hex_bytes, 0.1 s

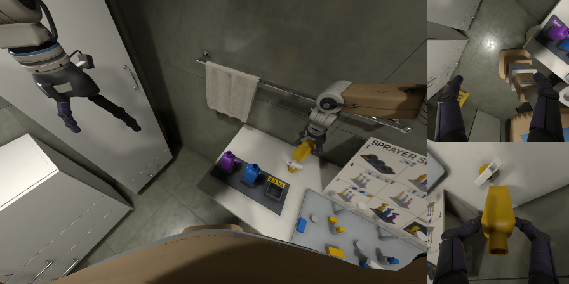R 440 538 385, 32 94 13, -36 -1 93, 45, tips 0 -30 146, 0 31 146. L -268 258 242, 0 100 0, 100 0 3, 126, tips 0 75 146, 0 -74 147. Base. Camera 684, 0 79 61, 100 0 0

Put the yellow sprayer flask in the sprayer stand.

81F7FC7D98088077F8C2B8008008008008008008007FA801800800800000800800800800800800800800800
